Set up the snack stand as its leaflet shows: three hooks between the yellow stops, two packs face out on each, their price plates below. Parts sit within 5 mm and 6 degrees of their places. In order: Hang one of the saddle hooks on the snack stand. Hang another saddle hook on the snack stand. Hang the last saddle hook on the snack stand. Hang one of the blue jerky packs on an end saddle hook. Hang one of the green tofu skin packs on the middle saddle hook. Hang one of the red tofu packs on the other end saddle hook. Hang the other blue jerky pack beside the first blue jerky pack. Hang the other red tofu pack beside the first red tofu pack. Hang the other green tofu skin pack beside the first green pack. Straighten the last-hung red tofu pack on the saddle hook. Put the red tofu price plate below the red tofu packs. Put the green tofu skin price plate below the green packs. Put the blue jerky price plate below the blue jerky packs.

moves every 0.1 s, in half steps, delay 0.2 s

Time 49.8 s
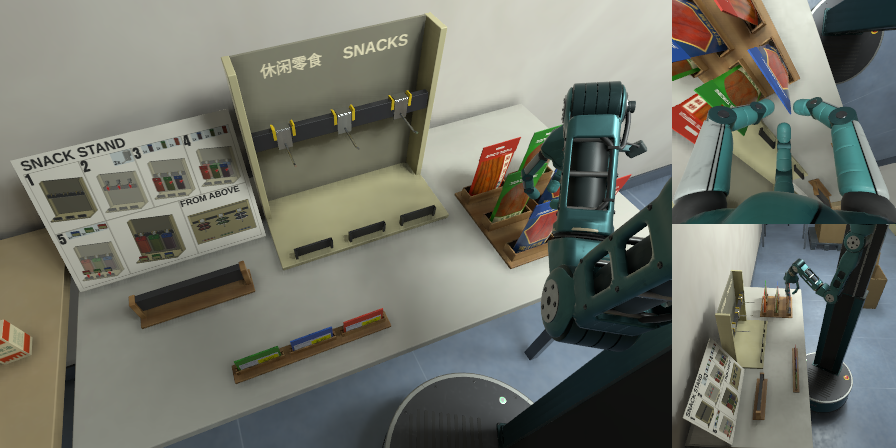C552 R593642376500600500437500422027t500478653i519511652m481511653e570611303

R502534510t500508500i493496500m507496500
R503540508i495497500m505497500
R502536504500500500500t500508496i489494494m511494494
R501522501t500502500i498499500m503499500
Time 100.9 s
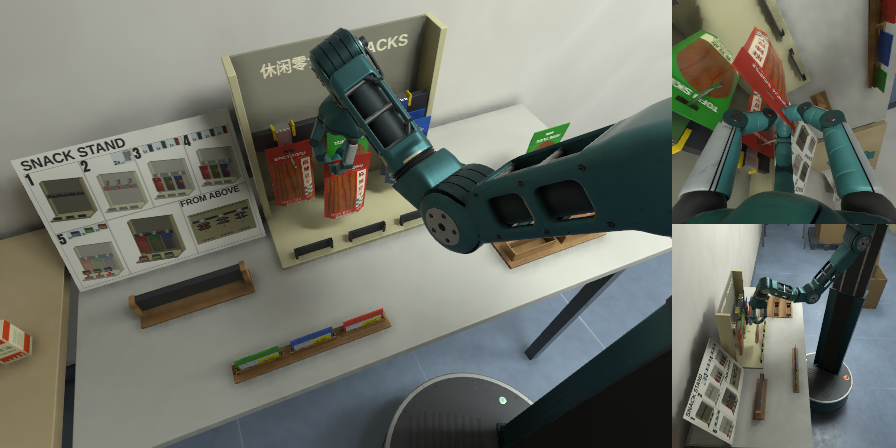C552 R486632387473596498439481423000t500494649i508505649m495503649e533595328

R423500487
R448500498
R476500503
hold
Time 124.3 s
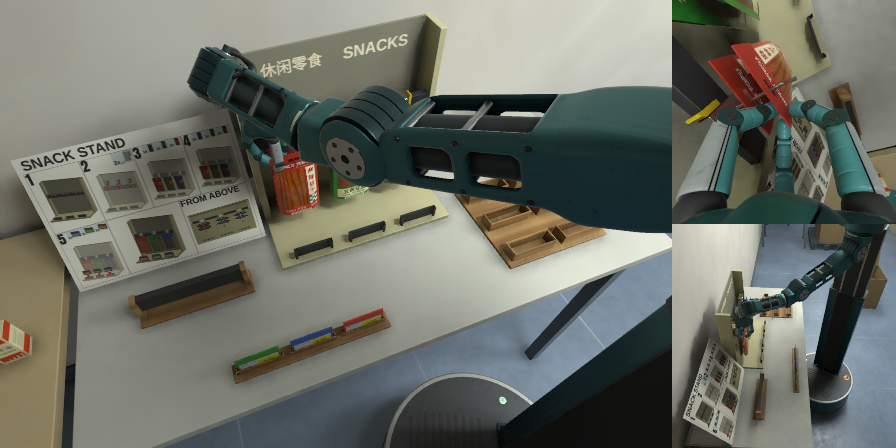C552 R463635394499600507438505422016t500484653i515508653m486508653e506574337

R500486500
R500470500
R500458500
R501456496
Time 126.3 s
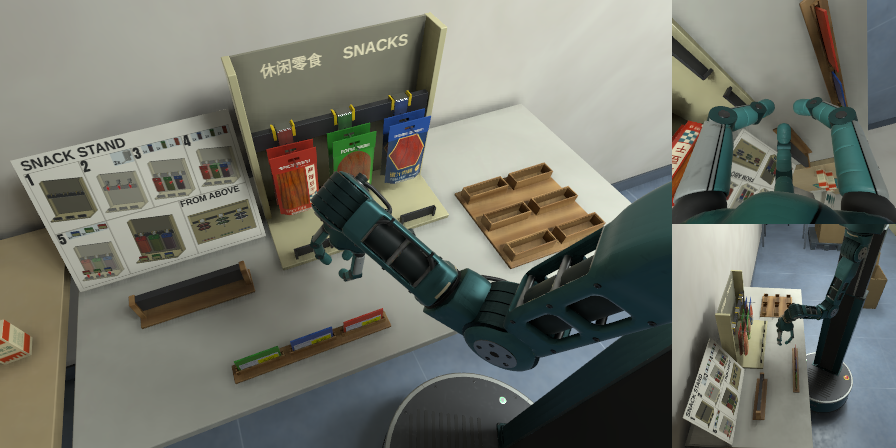C552 R497662346477597499440484422028t500478653i519511653m481511652e553623299

R537536444490498502500
R527526462494500500500
R512514481496500499500
hold
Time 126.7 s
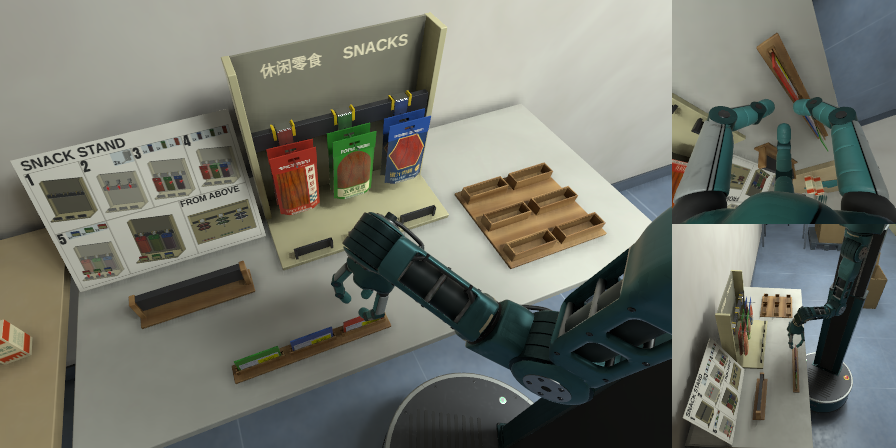C552 R505670333476597492440479423028t500478653i519511653m481511652e564625292

hold
hold
hold
R500518500t500504500i496498500m504498500
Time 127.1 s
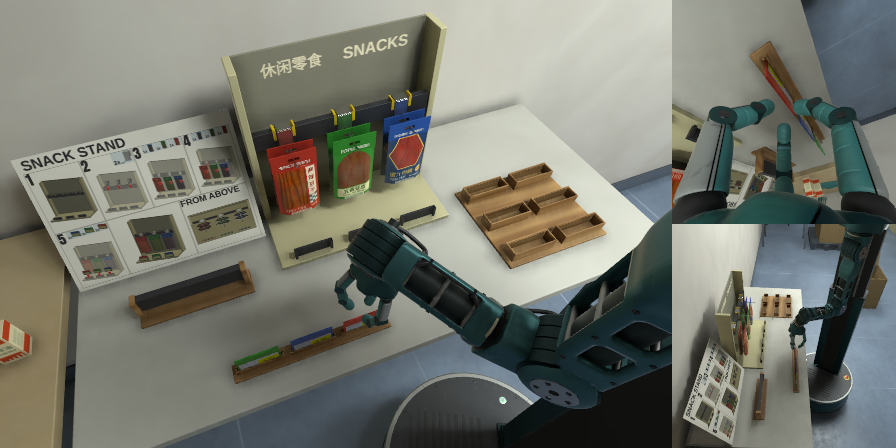C552 R505670333476597491440478423028t500478653i519511653m481511652e564625292

R499536501499502501500t500507500i494496500m506496500
R500540503t500508500i491495500m510494500
R500534503500500500500t500508496i490494495m509495495
R501522501t500502500i498499500m501499500
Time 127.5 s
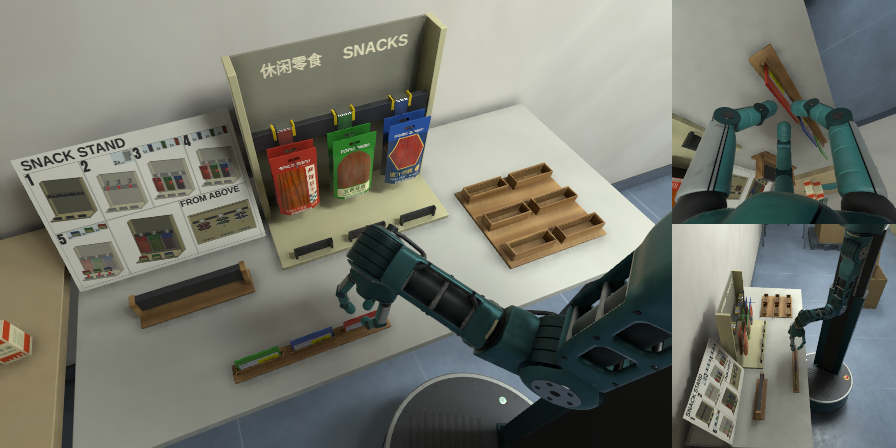C552 R505676333475596490440477423016t500484653i514508653m486508653e565625291

R500508500t500503501m502499501
Rt500509496i488493493m512493494
Rt500521487i473484480m526485481
Rt500527481i465480469m533481470
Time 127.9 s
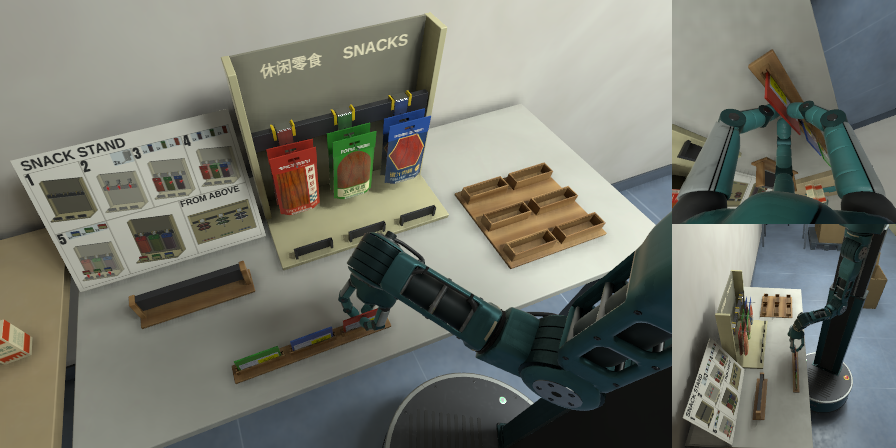C552 R505679333476597491440477423005t500490652i510506652m491505651e565625291

Rt500523484m529483474
Rt500522485m528484475
Rt500522484i467481471m529483474
hold
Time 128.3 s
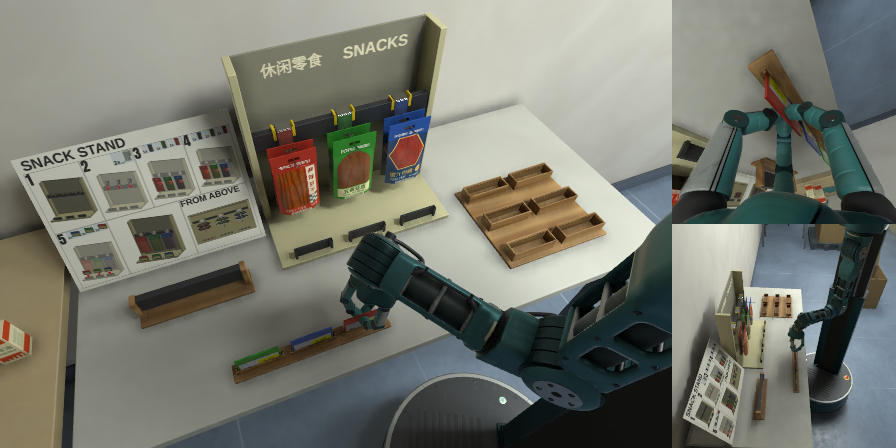C552 R505679333476597491440477423000t500494649i509505651m494503649e565625291

R500496500
R500492500
R500478500
R500464500
R500458500
R500458500
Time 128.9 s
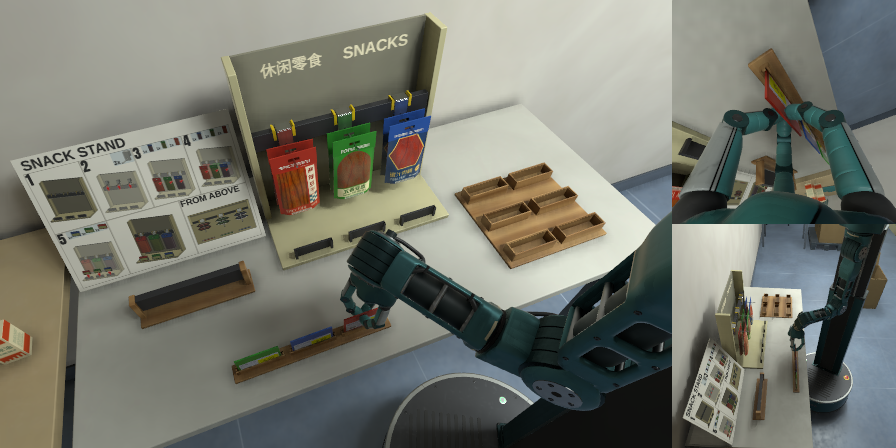C552 R505676333476597491440477423000t500494649i509505651m495503649e565625292

R500472500
hold
hold
hold
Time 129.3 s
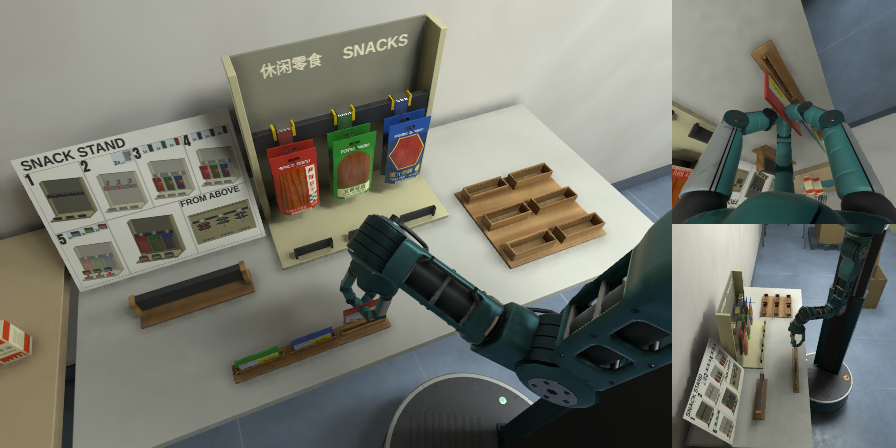C552 R505669333476597491440478423000t500494649i509505651m495503649e564625292

R488498519
R474496541
R462496560
R454500574500500497500
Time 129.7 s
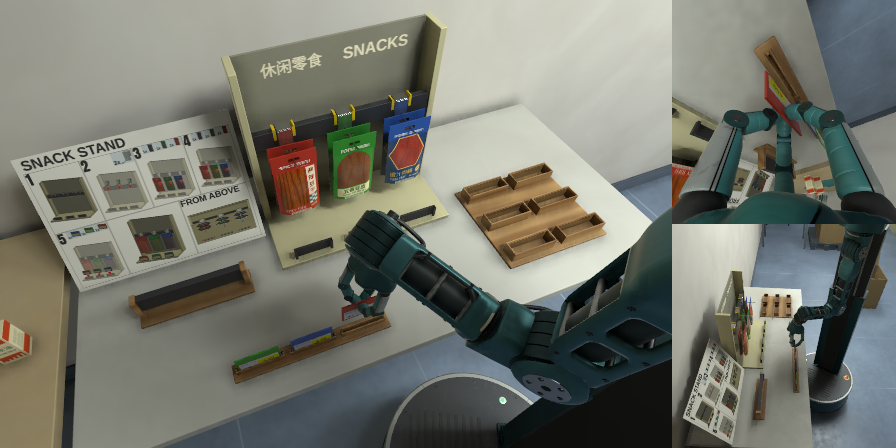C552 R503668337475596491440477423000t500494649i509505651m495503649e560624295

R449500583
R449496586501502499500
R449496586
R447498585
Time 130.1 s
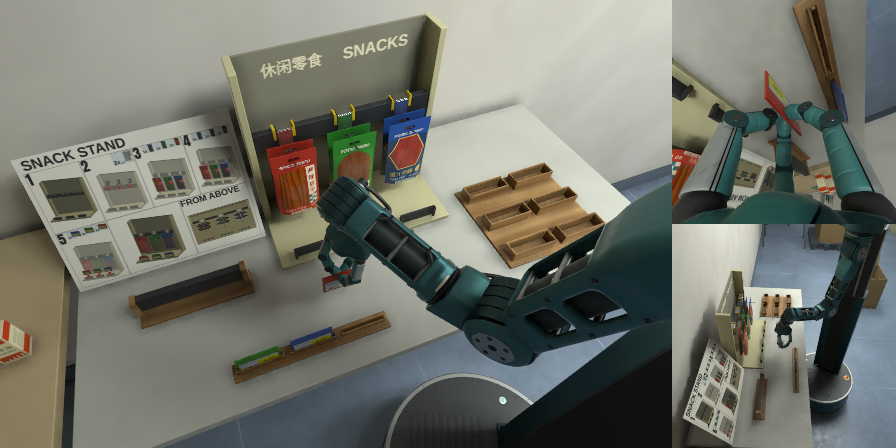C552 R492668355477597490440478423000t500494649i509505651m495503649e546620307

R450500582
R454500574
R463502558
R476506538
